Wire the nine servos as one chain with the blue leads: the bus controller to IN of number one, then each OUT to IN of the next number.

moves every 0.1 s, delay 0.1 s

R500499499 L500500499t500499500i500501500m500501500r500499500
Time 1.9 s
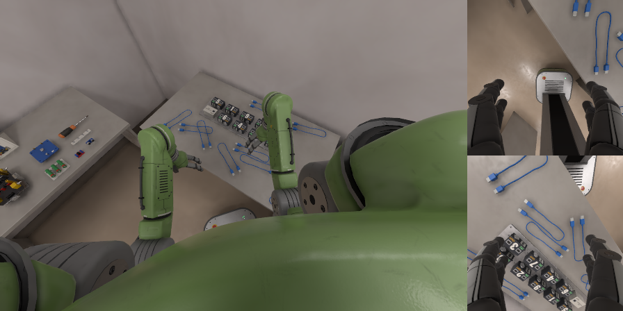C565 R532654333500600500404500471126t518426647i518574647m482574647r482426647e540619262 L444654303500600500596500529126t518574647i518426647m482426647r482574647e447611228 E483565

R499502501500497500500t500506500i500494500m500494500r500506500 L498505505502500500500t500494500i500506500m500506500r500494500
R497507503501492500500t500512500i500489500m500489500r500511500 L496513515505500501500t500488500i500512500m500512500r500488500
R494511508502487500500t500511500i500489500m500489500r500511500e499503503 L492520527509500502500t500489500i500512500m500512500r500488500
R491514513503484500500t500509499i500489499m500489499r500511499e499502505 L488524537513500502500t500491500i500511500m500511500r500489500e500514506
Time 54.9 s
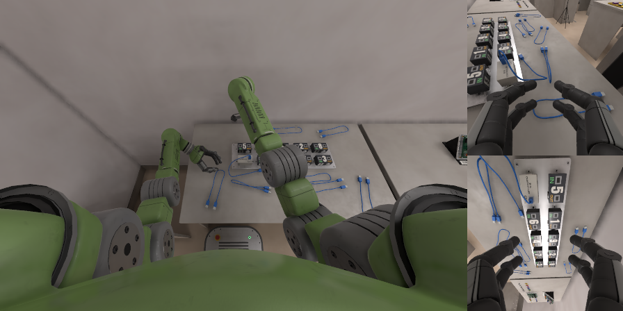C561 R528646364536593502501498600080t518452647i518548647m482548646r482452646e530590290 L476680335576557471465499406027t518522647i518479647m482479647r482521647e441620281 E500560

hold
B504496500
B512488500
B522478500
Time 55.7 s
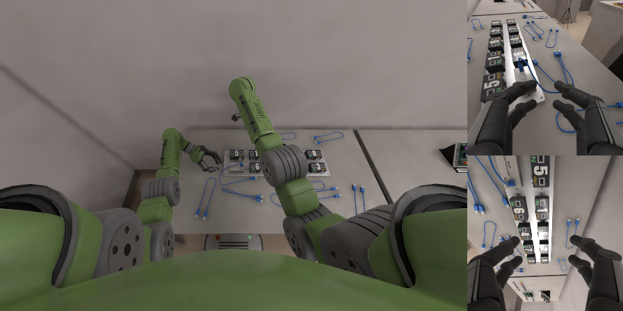C561 R529646365536593502501498600080t518452647i518548647m482548646r482452646e529590288 L476680335576557471465499406027t518522647i518479647m482479647r482521647e440620279 E500560

B542460500
B538464500
B532469500
B523477500
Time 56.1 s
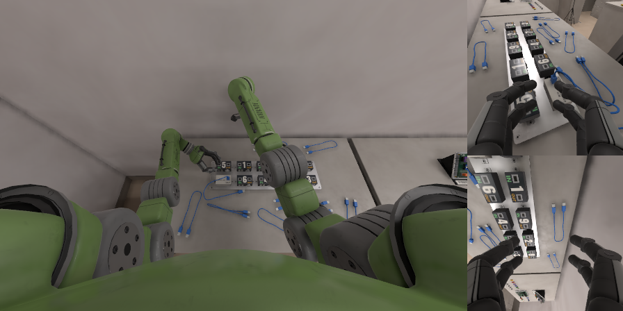C561 R528646364536593501501498600080t518452647i518548647m482548646r482452646e527590286 L475680334576558471465499406027t518522647i518479647m482479647r482521647e438620277 E500560

B514487500
hold
hold
hold
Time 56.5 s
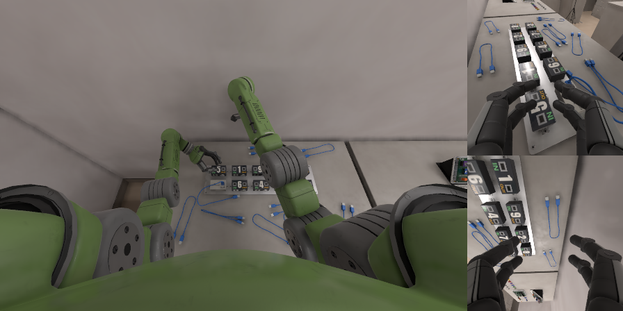C561 R527646363536593502501498600080t518452647i518548647m482548646r482452646e529590288 L475680334576558471465499406027t518522647i518479647m482479647r482521647e439620279 E500560

hold
hold
hold
hold
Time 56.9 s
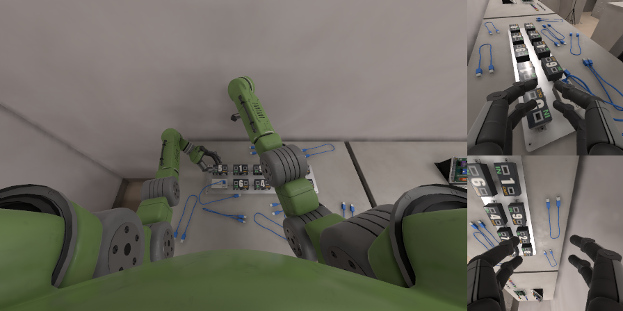C561 R528646365536593502501498600080t518452647i518548647m482548646r482452646e531590290 L476680335577557471465499406027t518522647i518479647m482479647r482521647e442620281 E500560

hold
hold
hold
R496505486502504501500t500505500i500496500m500495500r500505500e501509492
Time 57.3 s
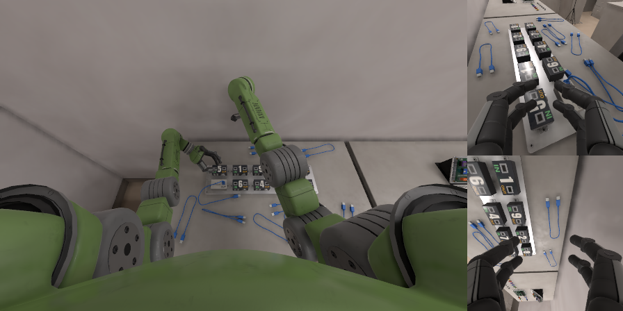C561 R528646364536593502501498600080t518452647i518548647m482548646r482452646e530590290 L475680334576558471465499406027t518522647i518479647m482479647r482521647e441620280 E500560

R494512474503508503500t500511500i500490500m500490500r500510500e504516480
R491518463504512505500t500512500i500488500m500488500r500512500e506517470
R489521456504515506500t500511500i500488500m500488500r500512500e508521465 Le500498502
R488523452504516506500t500512500i500488500m500488500r500512500
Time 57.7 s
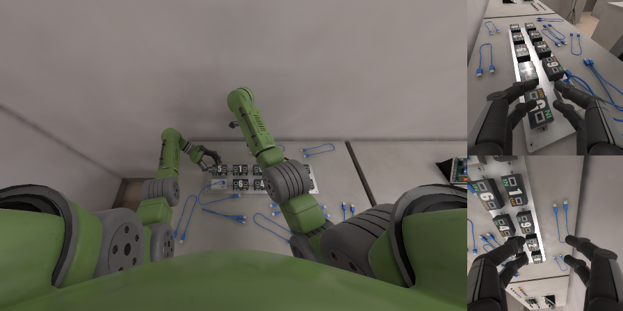C561 R524651352531595502515493599060t518463647i518539647m482538647r482462646e532595281 L476680335576557471465499406027t518522647i518479647m482479647r482521647e441619280 E500560

R487524451504516506500t500512500i500488500m500488500r500512500
R486524451503516506500t500511500i500488500m500488500r500512500
R486524452503517506500t500508497i500488497m500488497r500512497
R486524452502517506500t500502500i500498500m500499500r500501500
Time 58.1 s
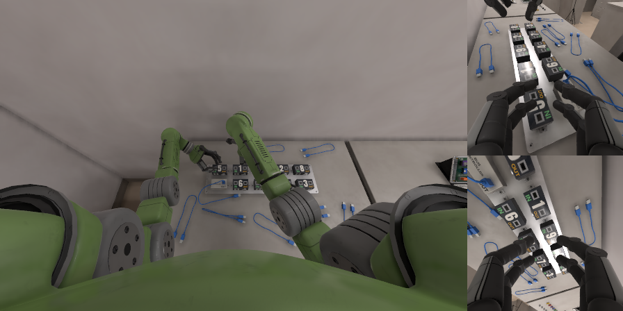C561 R519660335524597502535489593035t518475647i518526647m482526647r482474647e536601263 L475679335576557471465499406027t518522647i518479647m482479647r482521647e441619281 E500560

R486524452502517506500t500503499i500496499m500496499r500504499
R485524452502517506500t500512497i500483495m500484495r500516495
R486524452501517506500t500500501i500500501m500500501r500500501
R485525452501517506500m500504502
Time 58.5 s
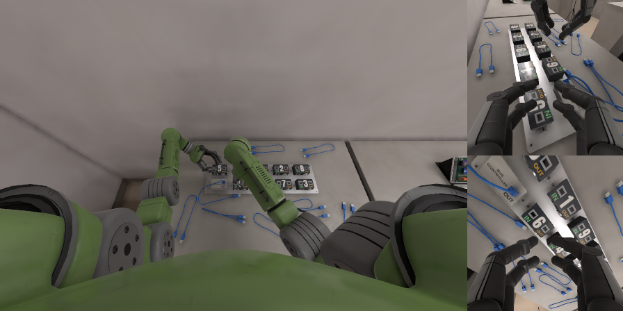C561 R511672312515599502561489579012t518485644i518514644m482514644r482486644e542607248 L476680335576557471465499406027t518522647i518479647m482479647r482521647e441619281 E500560

R485524452501516506500t500493502i500509503
R485524452501516506500r500496501
R485525453500517506500
R485527455500517507500
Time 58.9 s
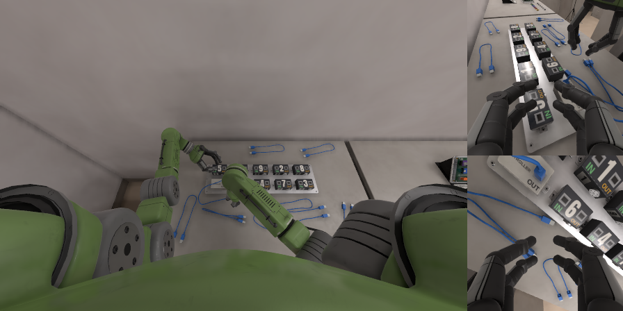C561 R504682292508600501579493561026t518479646i518521647m482521647r482479647e551608237 L476680335576557471465499406027t518522647i518479647m482479647r482521647e441619282 E500560

R487529459500516506500
R492527474500511504500
R497523488
R499515496499501502500
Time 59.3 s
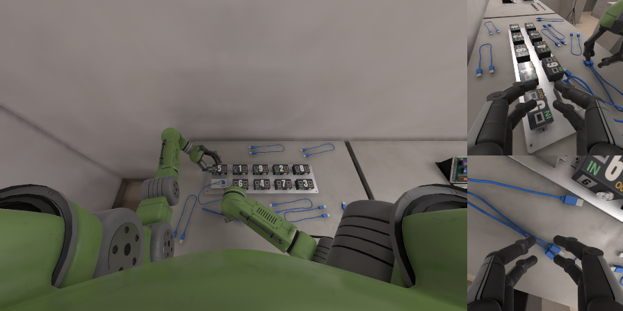C561 R499694278501600501589498545026t518479646i518521647m482522647r482479647e557609233 L475680335576558471465499406027t518522647i518479647m482479647r482521647e441619282 E500560

R499507498
R500503499
hold
hold
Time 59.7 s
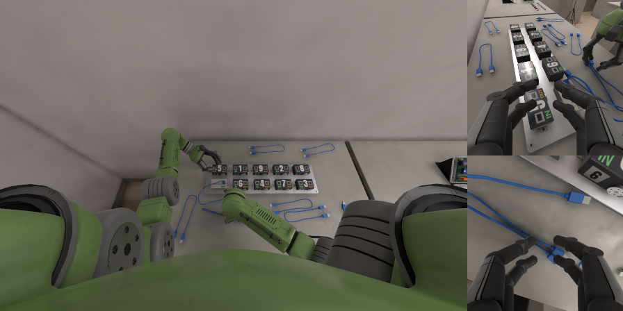C561 R499697278500600500589500545026t518479646i518521647m482522647r482479647e557611233 L476680335576557471465499406027t518522647i518479647m482479647r482521647e441619281 E500560

hold
R501495507500504500500t500505500i500495500m500495500r500505500
R502491515500508500500e495506501 Le500499500
R503487523500512500500i500495500m500495500r500505500e493511502 Le500498500
R504484528501514499500t500505500i500495500m500495500r500505500
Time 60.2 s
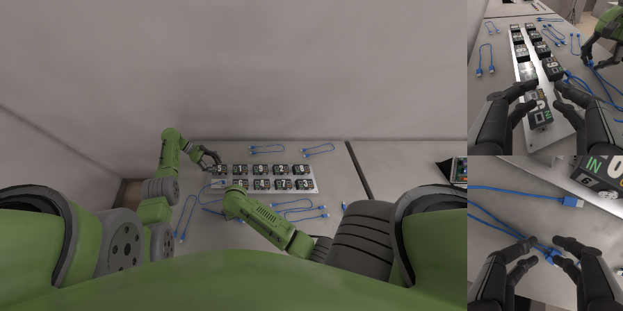C561 R499695281500600500592500539020t518482646i518518647m482519647r482482647e556611233 L475679335576558471465499406027t518522647i518479647m482479647r482521647e441618282 E500560

R504482530501515499500i500495500m500495500r500505500
R504484530500515499500t500505500i500495500m500495500r500505500
R504490530500515500500t500505500i500495500m500495500r500505500
R504497528501515500500t500505500i500495500m500495500r500505500
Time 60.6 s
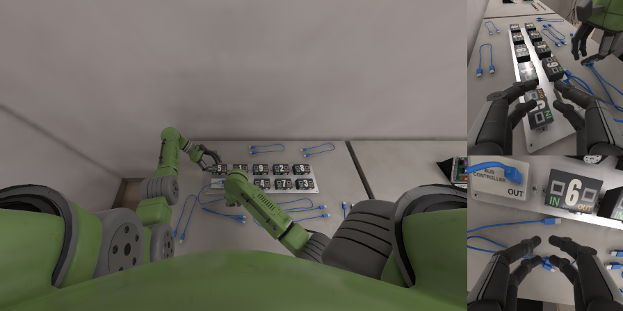C561 R501687294500600500598500518009t518487646i518513647m482513647r482487647e551611237 L475679335576558471465499406027t518522647i518479647m482479647r482521647e441617282 E500560

R503506517501512500500t500505500i500495500m500495500r500505500
R500512505501508500500t500505500i500495500m500494500r500505500
R500510499500504499500t500501500i500498499m500498499r500502499
Rt500508496i500486494m500487494r500513494
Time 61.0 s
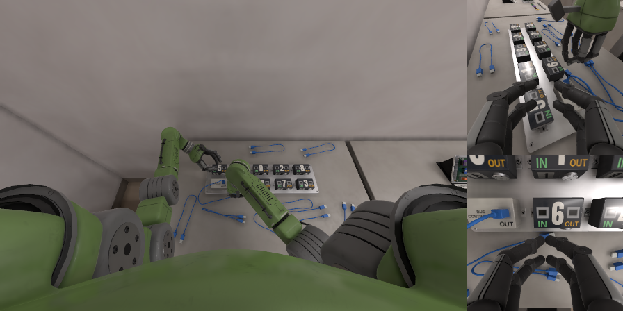C561 R502689302500600500600500500000t518493647i518508647m482508647r482492647e547612240 L476679335576558471465499406027t518522647i518479647m482479647r482521647e441617281 E500560

Rt500519489i500471483m500472483r500528483
Rt500522487i500468480m500468480r500532480
Rt500515492i500478488m500478488r500522488
Rt500508496i500489494m500489494r500511494
Rt500501499i500498499m500498499r500502499
R500500499t500501499
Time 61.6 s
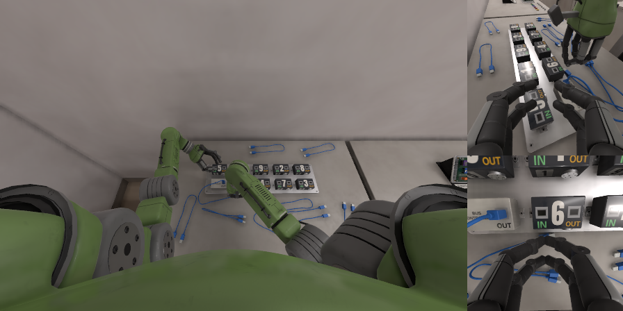C561 R502690302501600500600499499000t518494646i518506646m482506646r482494646e547613241 L476679335576557471465499406027t518522647i518479647m482479647r482521647e441617281 E500560

Rt500501499r500502499
Rm500497498
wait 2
R501509500501501501500
R501518500
R500520499
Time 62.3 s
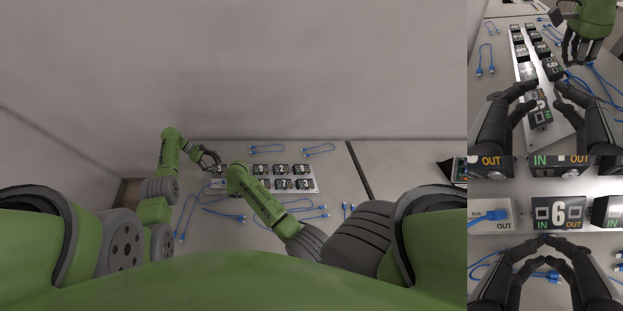C561 R502692302500600500600500499000t518493646i518506646m482507646r482493646e547613241 L476679335576557471465499406027t518522647i518479647m482479647r482521647e441617281 E500560

R500517499
R500512499
R501507498
R500502495
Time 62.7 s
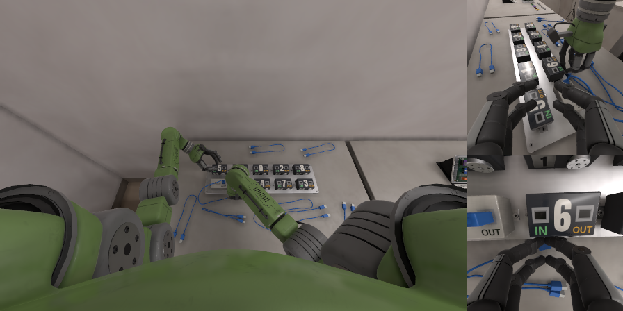C561 R502700302500600500600500499000t518493646i518506646m482507646r482493646e546616242 L476679335576558471465499406027t518522647i518479647m482479647r482521647e441617281 E500560

R500500491
R501500486
R501501483
R500503483
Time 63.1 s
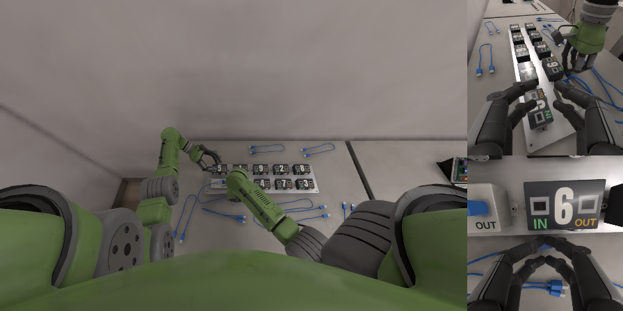C561 R502700298500600501600500499000t518493646i518506646m482507646r482493646e548616240 L476679335576557471465499406027t518522647i518479647m482479647r482521647e441617281 E500560

R500505484t500507497i500491496m500490496r500510496
R500505487t500515492i500479488m500478488r500522488
R500503490r500521488
R500495496t500514493i500480489m500480489r500520489
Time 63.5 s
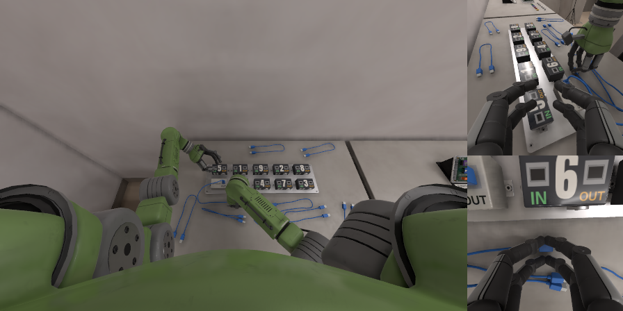C561 R502702292500600501600500499000t518494645i518505646m482506645r482495646e550616237 L475679335576557471465499406027t518522647i518479647m482479647r482521647e441617282 E500560

R501485500t500513494i500481490m500481490r500519490
R501475501t500506497i500489494m500489494r500511494
R500471500t500494500i500504499m500504499r500496499
R500480499t500485501i500515501m500515501r500485501
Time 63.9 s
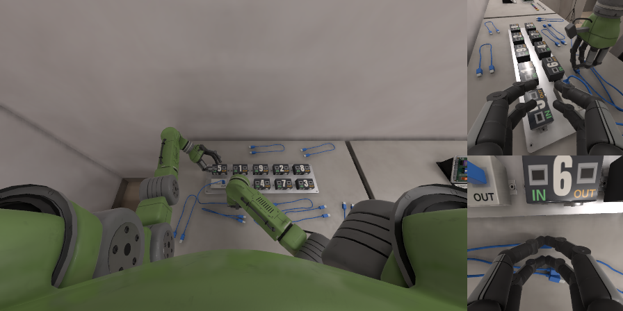C561 R502696292500600501600501498000t518494645i518505646m482505645r482495645e552613235 L476679335576557471465499406027t518522647i518479647m482479647r482521647e441617282 E500560

Rt500485501i500516501m500515501r500484501
Rt500490501m500512502
Rm500506501r500494501
R501500499500499500500
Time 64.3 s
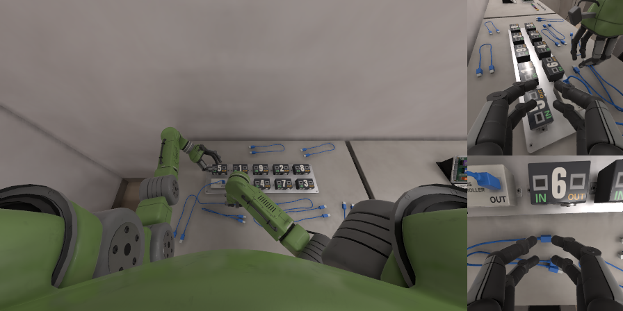C561 R502691292500600501600500499024t518479646i518519646m482519646r482480646e552611235 L475679335576557471465499406027t518522647i518479647m482479647r482521647e441617282 E500560

R501500499500495500500
R502500498500490499500
R503501498500482499500
R505501498500476500500
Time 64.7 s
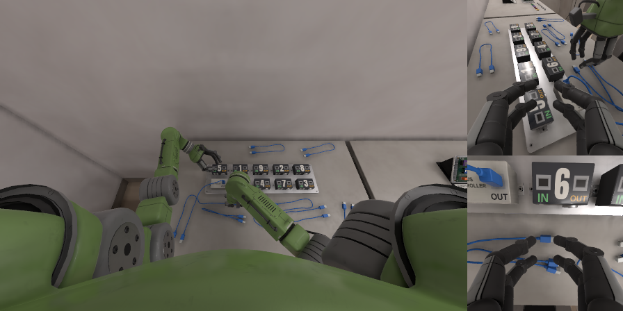C561 R502692291500600500600500506026t518479647i518521646m482521647r482478647e552611235 L475679335576557471465499406027t518522647i518479647m482479647r482521647e441617282 E500560

R505501499500474500500
R505502499500473500500
R504502500500473500500
R504501500500473499500
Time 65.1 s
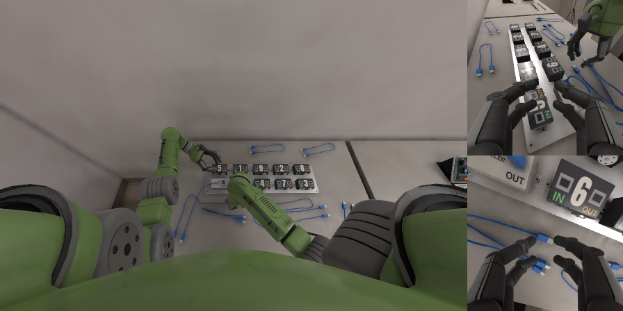C561 R504692291500600500590499543026t518479647i518521646m482521647r482478647e553613234 L475679335576557471465499406027t518522647i518479647m482479647r482521647e441617282 E500560

R505501500500473499500
R504501500499473500500
R503502500499473500500
R503502501500473499500
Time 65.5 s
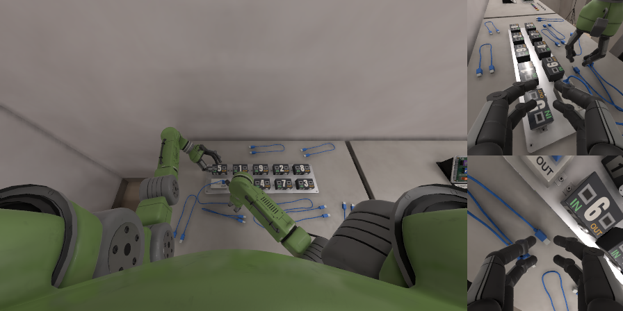C561 R506693291501600500569499572026t518479647i518521646m482521647r482478647e553614233 L475679335576557471465499406027t518522647i518479647m482479647r482521647e441617282 E500560

R503501501500473499500
R503501501500473500500
R502501501500473500500
R502501501499474500500
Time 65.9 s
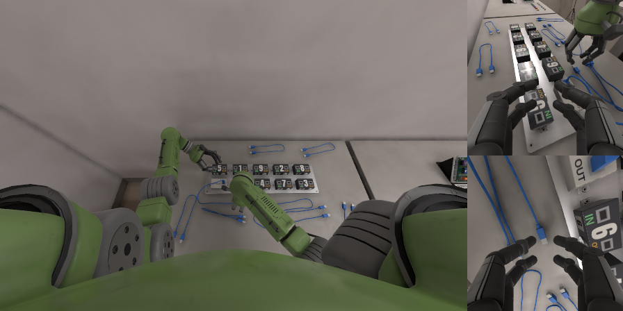C561 R507694292502600500530499595026t518479647i518521646m482521647r482478647e553615233 L475679335576557471465499406027t518522647i518479647m482479647r482521647e441617282 E500560

R502503499499482500500
R502504497500491500500
R502503496
R502502496500499500500
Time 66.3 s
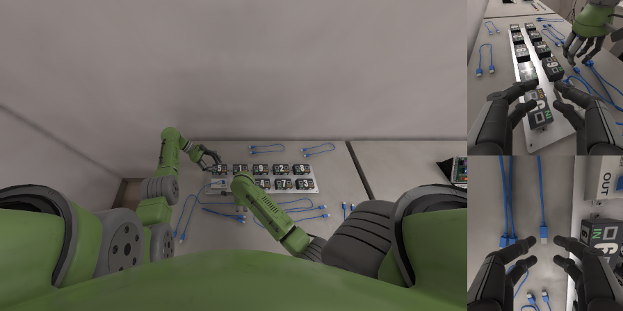C561 R508695292502600500503500600026t518479647i518521646m482521647r482478647e553616233 L476679335576557471465499406027t518522647i518479647m482479647r482521647e441617282 E500560

R501502497
hold
hold
hold
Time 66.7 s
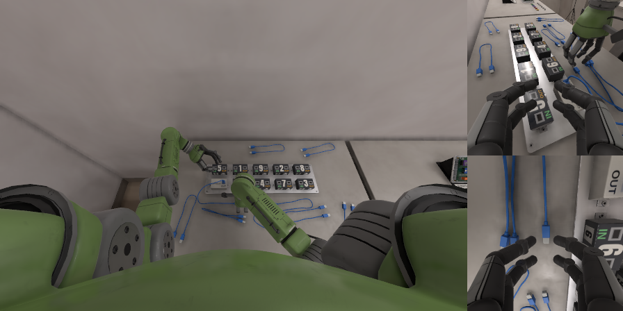C561 R508696291502600500502500600026t518479647i518521646m482521647r482478647e554617233 L475679335576558471465499406027t518522647i518479647m482479647r482521647e441617282 E500560

R501505500
R501511500501501500500
R501514500
R501513499500501500500
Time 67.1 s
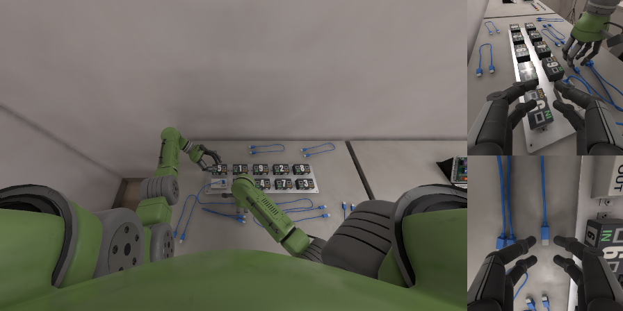C561 R508699292502600500503500600026t518479647i518521646m482521647r482478647e553617233 L475679335576558471465499406027t518522647i518479647m482479647r482521647e441617282 E500560

R501510499
R500506499
R500503499
hold
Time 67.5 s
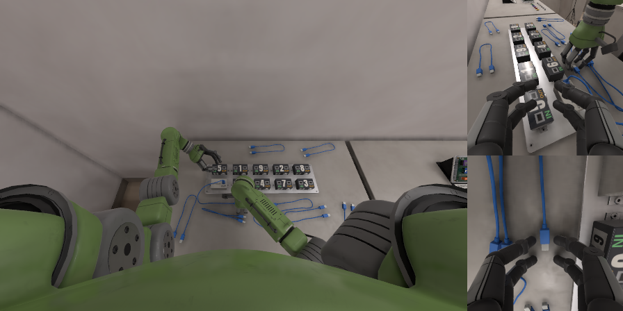C561 R508703292502600500503500600026t518479647i518521646m482521647r482478647e553619233 L475679335576558471465499406027t518522647i518479647m482479647r482521647e441617282 E500560

hold
Rt500502500i500498501m500497500r500503500
Rt500505500i500496501m500495500r500505500
Rr500505500
Rt500505500i500495500m500495500r500505500
Rt500505500i500494500m500495500r500505500
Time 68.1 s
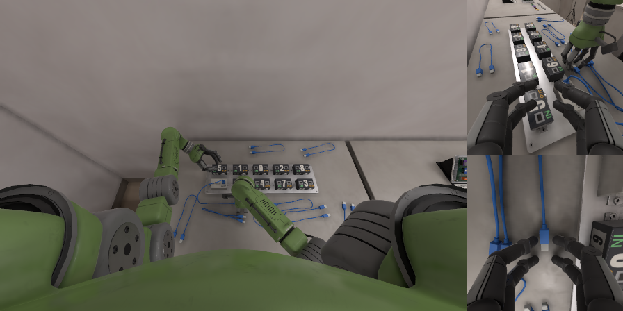C561 R508703292502600500503500600020t518483646i518520647m482518647r482482647e553619233 L475679335576557471465499406027t518522647i518479647m482479647r482521647e441617282 E500560

Rt500505500i500494500m500495500r500505500
Rt500505500i500494500m500495500r500506500
Rt500499500i500499500m500495500r500506500
Rt500499500m500495500r500506500
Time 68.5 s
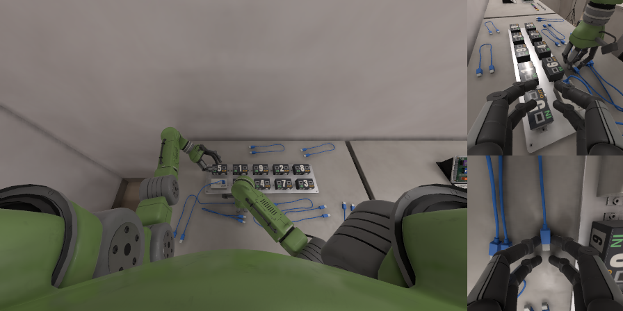C561 R508703292502600500503500600012t518487647i518516647m482512647r482488647e553619233 L475679335576558471465499406027t518522647i518479647m482479647r482521647e441617282 E500560

Ri500499499m500495500r500506500
Rm500495500r500505500
Rt500513495i500481493m500484492r500516492
Rt500524488i500466482m500470480r500530479
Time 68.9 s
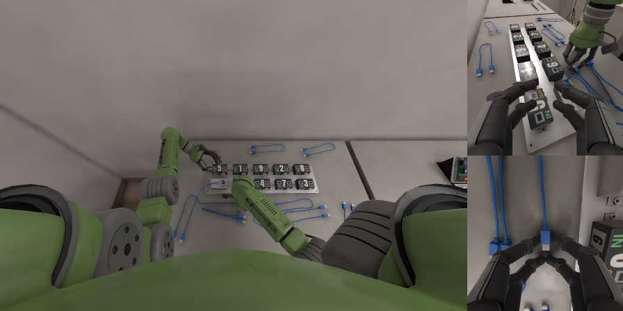C561 R508703292502600500503500600014t518486647i518516647m482508647r482493647e553619233 L475679335576557471465499406027t518522647i518479647m482479647r482521647e441617282 E500560

Rt500531481i500457471m500460468r500540467
Rr500538469
Rt500531481i500458471r500539469
hold
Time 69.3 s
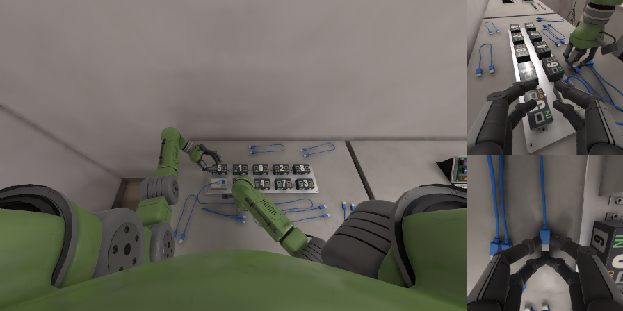C561 R508703292502600500503500600008t518489646i518513646m482505645r482496645e553619233 L475679335576557471465499406027t518522647i518479647m482479647r482521647e441617282 E500560

hold
R501490500499500500500
R501480500497499501500 L501499498500500501500
R500481501491496502500 L502499495499503504500
R500488501485494504500 L503498490499506509500
